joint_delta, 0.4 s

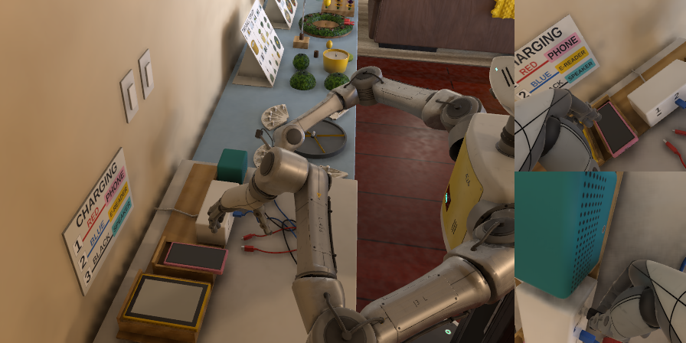R joints 54 63 -72 93 -65 27 -55, 663 -124 855, 39 92 -4, 9 -8 -99, 0, tips 19 51 133, 16 70 135, 7 48 68, -11 47 60. L joints 68 56 -49 124 64 -91 73, 618 138 1007, -9 -8 -99, -99 9 9, 104, tips 9 10 133, 25 -112 135, 7 -113 135, -11 -113 131. Torso joints 628. Base. Camera 461 921 1805, 12 -77 -63, -98 -17 2

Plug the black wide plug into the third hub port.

R501487506478508507488500t505533481i507466485m500501500r500499500 L500499499497500501498500 B500500500
